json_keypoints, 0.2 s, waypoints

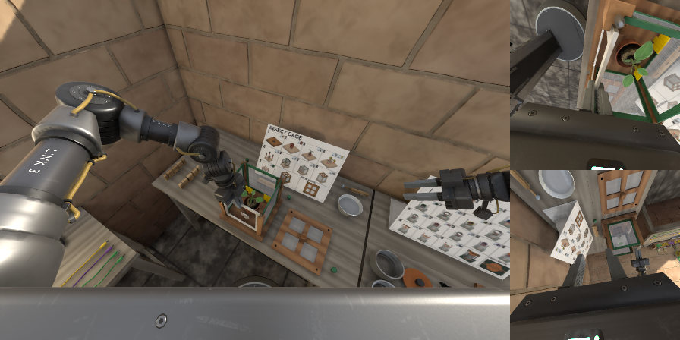R 407 -489 364, 35 62 -70, -87 50 1, 38. L 427 60 234, -16 -27 -95, 87 -50 -1, 4. Base. Head 0 52. Camera 125 0 830, 62 0 -79, 0 -100 0
{"right": {"points": [365.0, -563.3, 448.2, 432.4, -503.8, 363.6, 381.7, -474.7, 363.9]}, "left": {"points": [446.4, 92.6, 347.7, 437.3, 54.3, 233.7, 416.3, 66.5, 233.9]}, "base": [0.0, 0.0, 0.000], "head": [0.001, 0.906]}

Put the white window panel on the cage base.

{"right": {"points": [366.1, -562.8, 448.3, 432.7, -503.0, 363.2, 381.9, -474.1, 363.8]}, "left": {"points": [445.3, 91.7, 336.7, 435.7, 54.2, 222.7, 418.2, 64.2, 222.6]}, "base": [0.3, 0.0, 0.000]}
